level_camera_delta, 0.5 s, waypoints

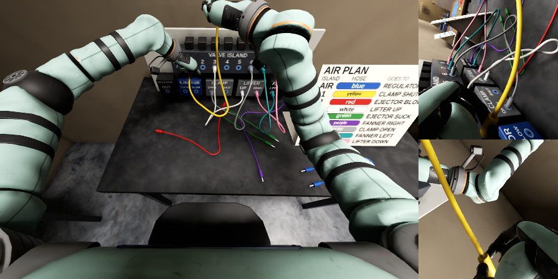R 23 108 444, -7 -9 99, -99 -11 -8, 3, tips 16 27 90, 15 48 91, 5 38 52. L -76 346 511, -7 90 43, -100 -8 1, 3, tips 14 -27 90, 15 -48 91, 5 -38 53. Base. Head 0 52. Camera 519, 0 85 52, 100 0 0

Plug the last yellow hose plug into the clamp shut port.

R499492519500500500497t500507497i501494497m500499501 L499503516500498500497t501493497i501507496m500501501 B500500500
